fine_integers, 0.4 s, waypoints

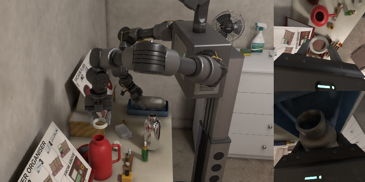R 248 -329 902, -56 12 -82, -21 -98 0, 88. L 535 281 1221, 0 0 -100, -100 9 0, 61. Base. Camera 525 1297 1955, -12 -86 -50, -99 13 1
24836,-32907,90187,-29254,3057,9191,8753,53531,28146,122137,-21178,23173,-29,6100,0,0,0

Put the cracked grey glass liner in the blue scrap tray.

24891,-32825,89533,-29237,3052,9229,7961,53523,28182,122139,-21192,23172,-43,5508,0,0,1
